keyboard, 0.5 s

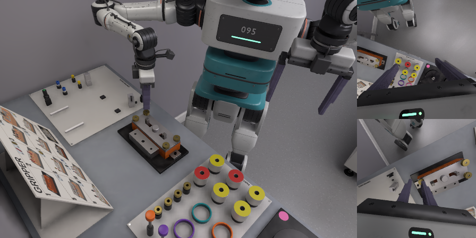R -71 660 737, 0 100 -1, 18 -1 -98, 32. L 349 439 526, 0 100 0, 96 0 -29, 128. Base. Camera 1613, 5 71 71, 100 -8 0

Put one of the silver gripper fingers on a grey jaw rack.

R> a58 f7 w69 q11
